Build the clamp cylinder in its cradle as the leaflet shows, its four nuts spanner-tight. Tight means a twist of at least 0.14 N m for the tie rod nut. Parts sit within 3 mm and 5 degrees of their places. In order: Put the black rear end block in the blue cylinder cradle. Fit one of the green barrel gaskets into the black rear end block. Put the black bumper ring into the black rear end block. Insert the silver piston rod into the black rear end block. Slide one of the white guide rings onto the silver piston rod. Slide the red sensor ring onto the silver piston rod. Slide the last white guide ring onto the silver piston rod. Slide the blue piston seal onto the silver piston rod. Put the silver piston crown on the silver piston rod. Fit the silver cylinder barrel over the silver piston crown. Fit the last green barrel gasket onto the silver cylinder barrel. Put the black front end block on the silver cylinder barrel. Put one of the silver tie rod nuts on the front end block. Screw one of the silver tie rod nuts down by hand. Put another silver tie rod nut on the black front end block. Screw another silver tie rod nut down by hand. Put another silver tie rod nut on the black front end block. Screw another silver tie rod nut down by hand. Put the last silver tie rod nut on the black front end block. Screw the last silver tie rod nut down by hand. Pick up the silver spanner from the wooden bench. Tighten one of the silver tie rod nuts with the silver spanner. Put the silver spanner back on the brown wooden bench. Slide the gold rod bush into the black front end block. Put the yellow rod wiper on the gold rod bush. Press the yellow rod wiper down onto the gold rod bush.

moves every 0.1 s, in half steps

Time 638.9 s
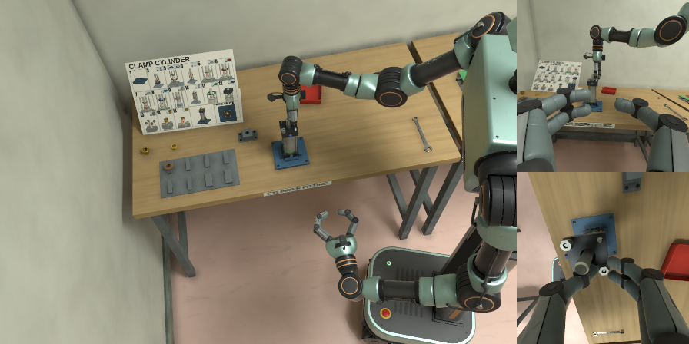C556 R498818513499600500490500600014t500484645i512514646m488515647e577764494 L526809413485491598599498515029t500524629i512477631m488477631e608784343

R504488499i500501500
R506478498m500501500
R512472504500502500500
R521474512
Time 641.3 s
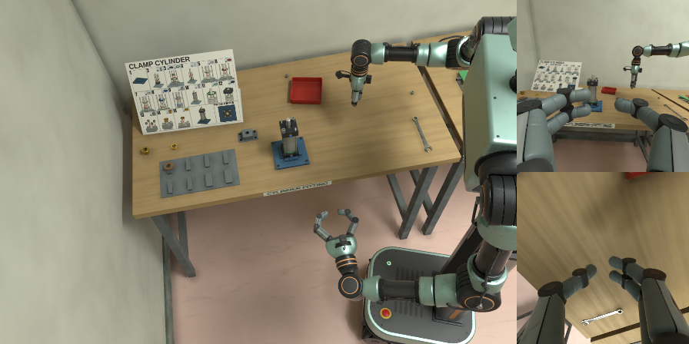C556 R561835546500600500525500597018t500482645i512517646m488516647e638766527 L526809413485491598599498515029t500524629i512477631m488477631e607784343

R566518532501510502500
R569520533501510502500m500501500
R567520529500510500500
R567520528500512500500
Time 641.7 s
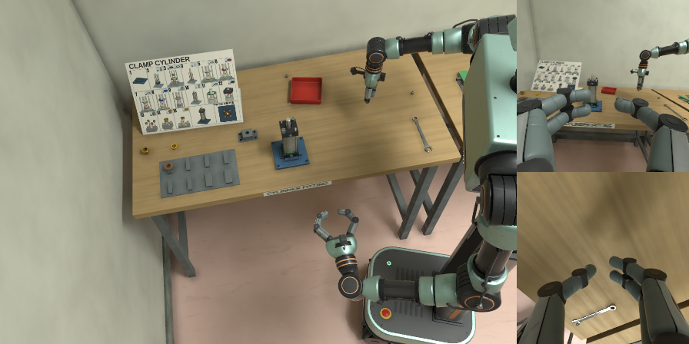C556 R574839553499600501532500595018t500482645i512517646m488517647e649756534 L526809413485491598599498515029t500524629i512477631m488477631e607784343

R569520529500512500500
R567516528500512500500t500499500i500501500
R569514529500510500500
R570514531500512500500
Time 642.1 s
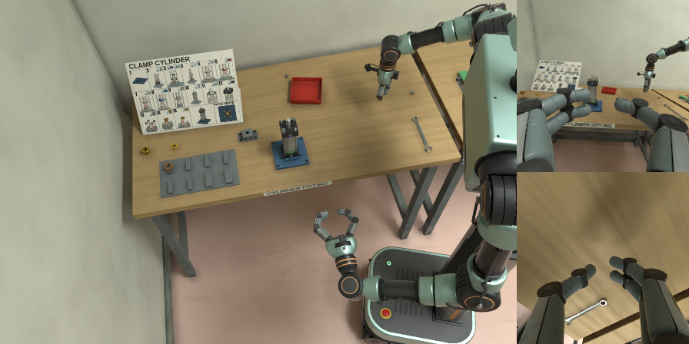C556 R589844560499600501540500592020t500481645i512518646m488518647e656745540 L526809413485491598599498515029t500524629i512477631m488477631e607784343

R572514530500512500500
R569512527500512500500m500501500
R569510527500510500500
R566506526500510500500
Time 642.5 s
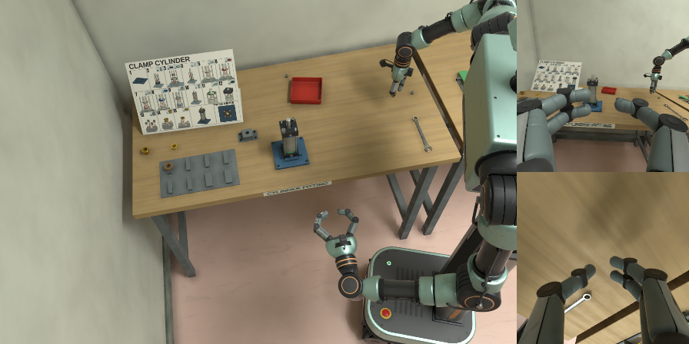C556 R603847566499600500547500588020t500481645i512518646m488518647e659735544 L526809413485491598599498515029t500524629i512477631m488477631e607784343

R564506526500512500500
R564506526500512500500t500499500i500501500
R562508527500512500500
R556508527500510500500
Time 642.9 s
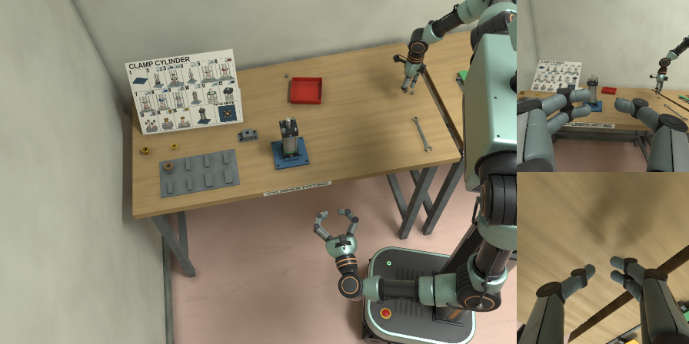C556 R616849572499600500555500584021t500480645i512518646m488518647e659728546 L526809413485491598599498515029t500524629i512477631m488477631e607784343

R545514520500508500500
R531522510
R516524503
R506522498
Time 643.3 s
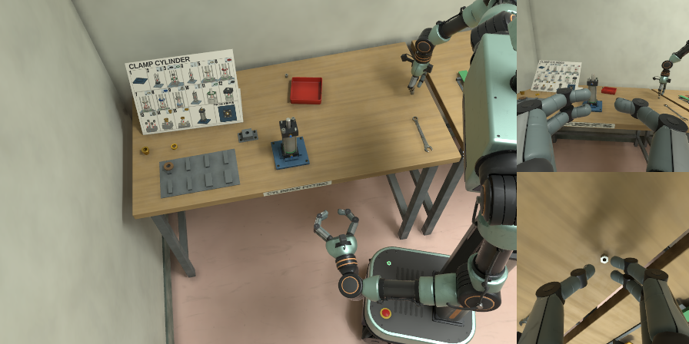C556 R623853576499600500558501582022t500480645i512519647m488518647e662733543 L526809413485491598599498515029t500524629i512477631m488477631e607784343

R501512497
hold
hold
hold
hold
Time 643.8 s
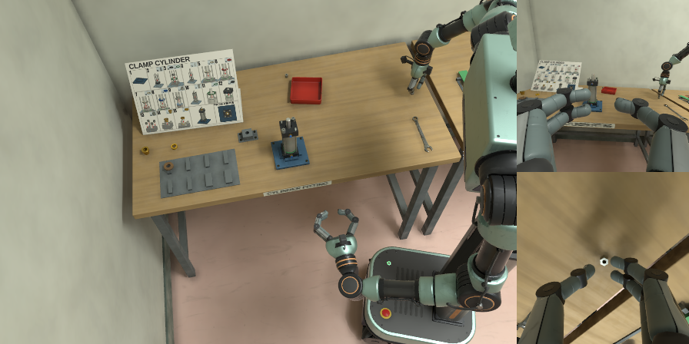C556 R623855575499600500558500582022t500480645i512519647m488518647e663736541 L526809413485491598599498515029t500524629i512477631m488477631e607784343

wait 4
R501498496
hold
hold
hold
R499500498
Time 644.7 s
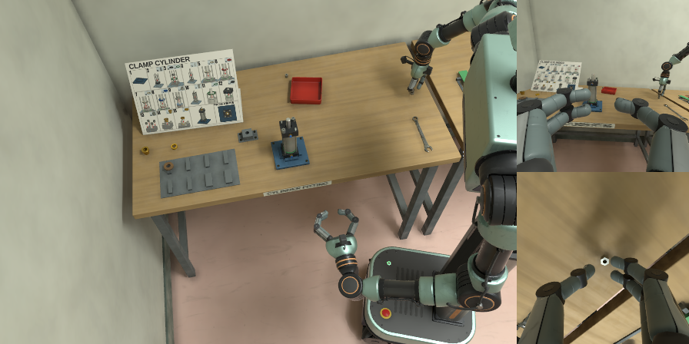C556 R623855575499600500558500582022t500480645i512519647m488518647e663736541 L526809413485491598599498515029t500524629i512477631m488477631e607784343

R499502498
R500504500
R500506500
R499506498t500502499i500498499m500498499
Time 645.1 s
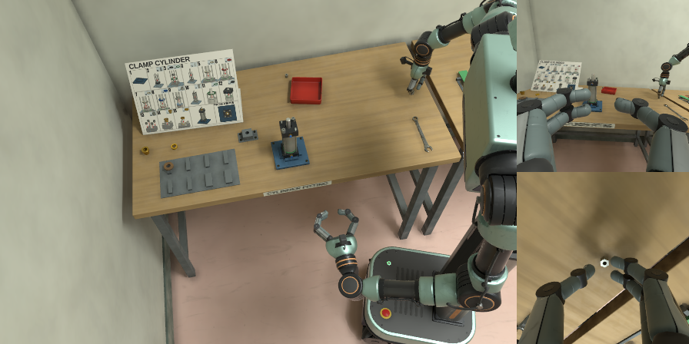C556 R623856575499600500558500582022t500480645i512519647m488518647e663738540 L526809413485491598599498515029t500524629i512477631m488477631e607784343

R499508498t500505499i500496499m500495499
R500508500t500501500i500499500m500498500
R498510501502498499500t500500501m500500501
R497510499t500501500i500499500m500499500
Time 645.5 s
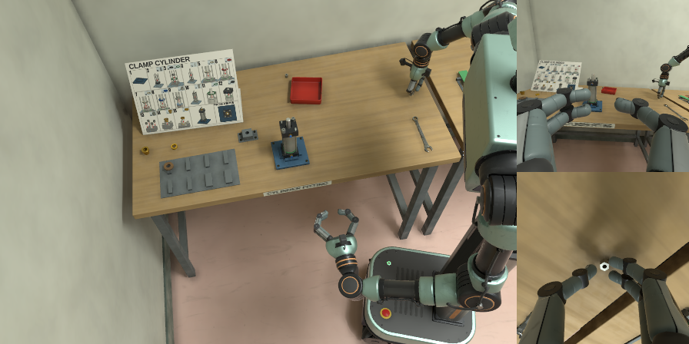C556 R623858576499600500557500582017t500483645i512517646m488516646e663742539 L526809413485491598599498515029t500524629i512477631m488477631e607784343

R499508498t500500501i500500501m500501500
R500504500
Rm500501500
hold
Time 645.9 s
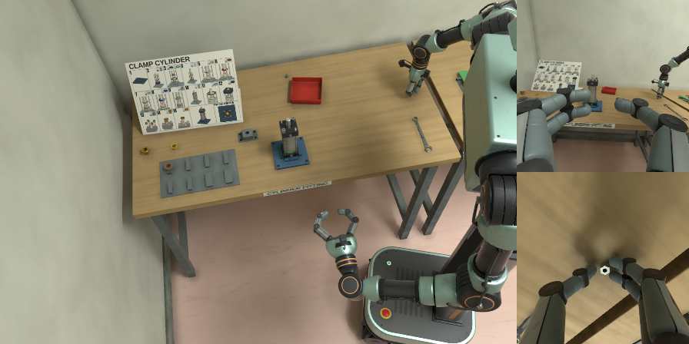C556 R622860576499600501557500582018t500482646i512517647m488517647e662744537 L526809413485491598599498515029t500524629i512477631m488477631e607784343

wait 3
Rt500506499i500494499m500495500
hold
Rt500506500i500494500m500495500
Rt500505500i500495500m500495500
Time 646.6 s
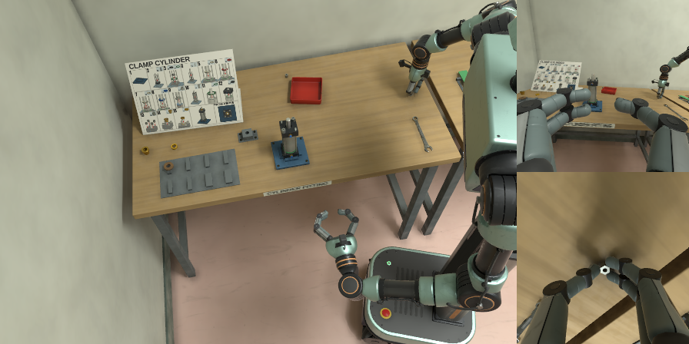C556 R622860576499600501557500582007t500488645i512511647m488512647e662744537 L526809413485491598599498515029t500524629i512477631m488477631e607784343

Rt500504500i500496500m500495500
Rt500500499i500495500m500498500
Rt500499500i500494500m500500499
Rt500503499i500499499m500498499
Rt500507498i500498499m500496499
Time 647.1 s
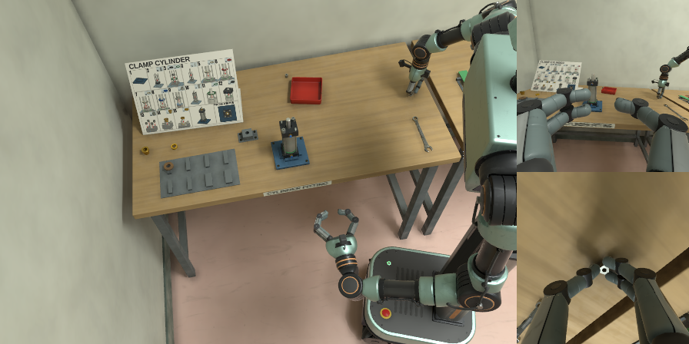C556 R622860576499600501557500582005t500488646i512508647m488510646e662744537 L526809413485491598599498515029t500524629i512477631m488477631e607784343

Rt500508497i500499498
Rt500506498i500497499m500495499
Ri500496498m500495498
hold
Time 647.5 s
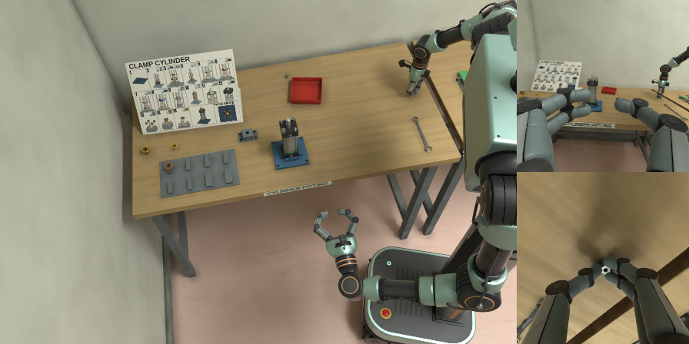C556 R622860576499600501557500582003t500490645i512509647m488510647e662744537 L526809413485491598599498515029t500524629i512477631m488477631e607784343

hold
R499490498
R497480499
R497470499
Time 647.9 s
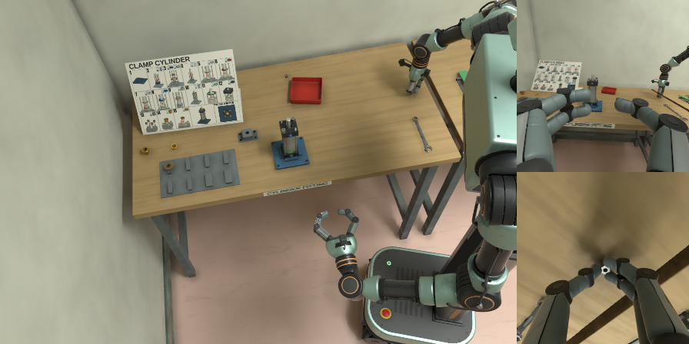C556 R622859576500600501557499582002t500490646i512509647m488510647e662742539 L526809413485491598599498515029t500524629i512477631m488477631e607784343

R495464498
R486462490
R475464483
R461472473498502501500
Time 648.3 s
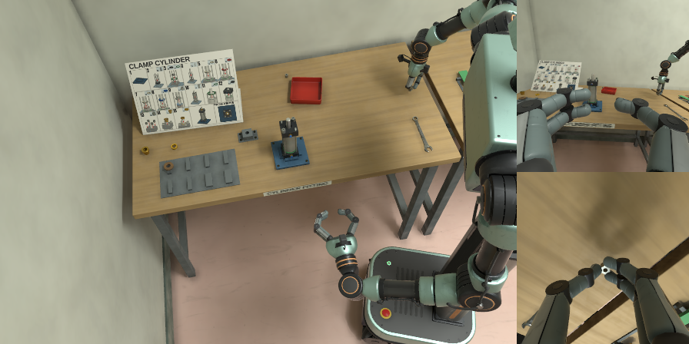C556 R619851575499600501557499582002t500490646i512509647m488510647e661732544 L526809413485491598599498515029t500524629i512477631m488477631e607784343

R448480465
R442484461
R442488461500502500500
R443490463
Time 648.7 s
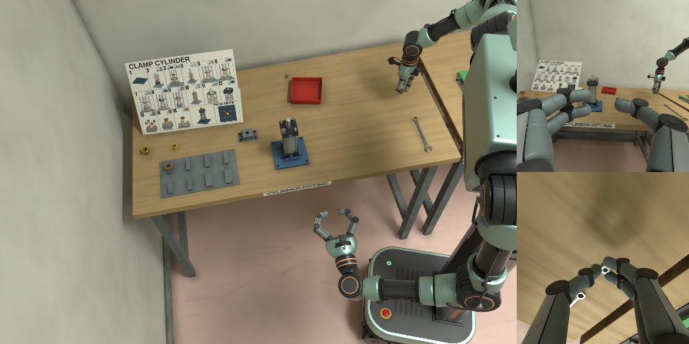C556 R607848568499600500558500582002t500490646i512509647m488510647e659734544 L526809413485491598599498515029t500524629i512477631m488477631e607784343

R443490463
R443488463500502500500i500496498
R441486464
R441484464t500506497
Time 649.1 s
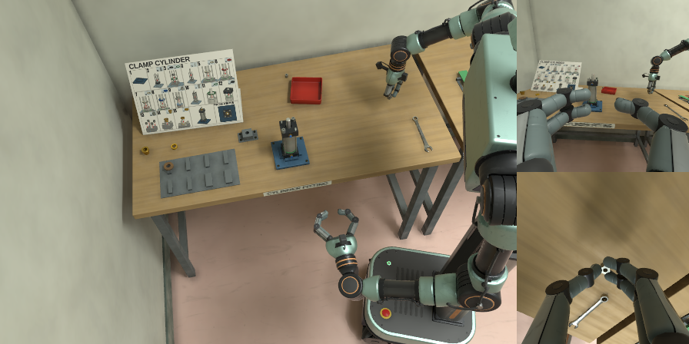C556 R596847561500600500559500581002t500490646i512509646m488509647e658743540 L526809413485491598599498515029t500524629i512477631m488477631e607784343

R441484464500502500500m500495498
R441482464
R441482464501502502500t500506498i500495498
R443482465501502502500
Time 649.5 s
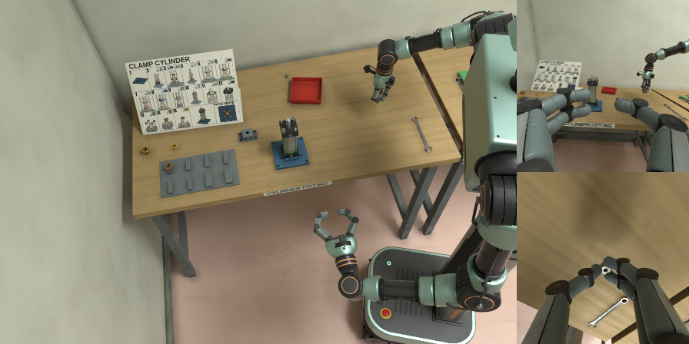C556 R582843553499600500560500580002t500490645i512509646m488509647e653753536 L526809413485491598599498515029t500524629i512477631m488477631e607784343

R443480463
R444476462500502500500
R444474460500502500500
R445474458500504500500
